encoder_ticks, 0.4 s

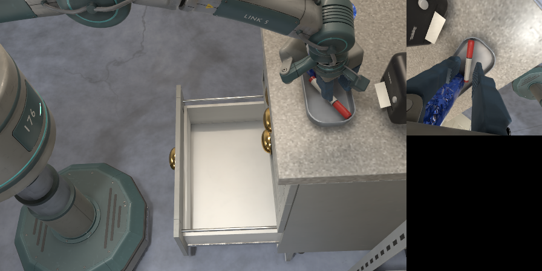R joints 1 75 40 10 54 -120, 841 14 952, 19 13 -97, -90 -38 -23, 29. Torso joints 330. Camera 618 -502 1721, -6 48 -87, 100 -2 -8
2064,2907,2498,2157,2665,687,29,330

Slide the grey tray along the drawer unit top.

2034,2873,2554,2067,2701,933,13,330
